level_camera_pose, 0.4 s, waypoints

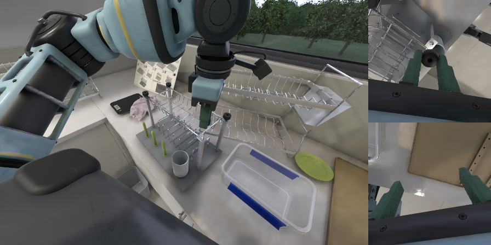R 456 246 -23, 0 100 0, 97 0 -26, 90. L 55 212 238, 0 100 0, -37 0 -93, 25. Base. Head 26 43. Camera 1354, 0 68 73, 100 0 0
R614562244500600500597500474090 L514553310500600500463500407025 B500500500 E500500

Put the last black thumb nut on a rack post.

L514554309500600500463500407000
